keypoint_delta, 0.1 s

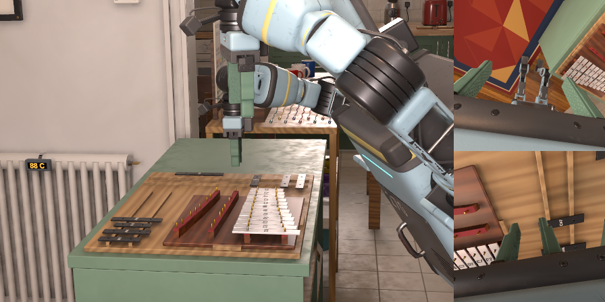R 11 505 1880, 1 100 0, 16 0 99, 30. L 17 234 1240, 0 100 0, -15 0 99, 110. Base. Camera 600, -1 25 97, 100 3 0

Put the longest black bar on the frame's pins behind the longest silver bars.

R463502555498500502499500502 L500500500 B500500500
